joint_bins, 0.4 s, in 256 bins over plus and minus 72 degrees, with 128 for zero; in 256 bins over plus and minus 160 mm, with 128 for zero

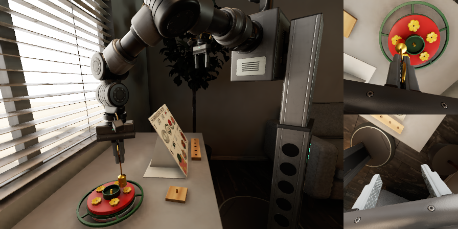R joints 131 -2 -99 107 -67 36 122, 388 27 496, 0 0 -100, 99 -15 0, 70. L joints 75 95 -105 88 -59 3 48, 258 700 168, 0 -1 -100, 58 82 -1, 4. Torso joints 793. Base. Camera -202 927 410, 68 -70 -20, -72 -69 -3

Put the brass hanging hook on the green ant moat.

128 128 128 128 128 128 128 162 128 122 130 114 126 134 127 0 128 128 128 128
